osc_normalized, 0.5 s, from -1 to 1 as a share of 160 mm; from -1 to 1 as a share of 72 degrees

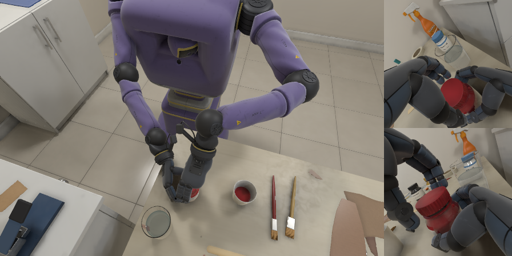R 667 204 36, 11 93 -34, 99 -11 0, 53, tips 17 7 105, 26 75 106, 7 75 106. L 666 205 93, 0 0 -100, -100 4 0, 69, tips 17 2 105, 26 -83 107, 7 -83 107. Camera 841 268 649, -54 -17 -83, -31 95 0

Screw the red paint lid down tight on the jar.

[0.000, 0.000, 0.000, 0.000, 0.000, 0.000, 0.09, 0.000, 0.000, 0.000, 0.000, 0.000, 0.000, 0.000, 0.000, 0.000, 0.003, 0.002, -0.001, -0.003, -0.001, 0.757, -0.67, 0.000, 0.000, 0.000, 0.000, 0.000, 0.000, 0.000, 0.000, 0.000]
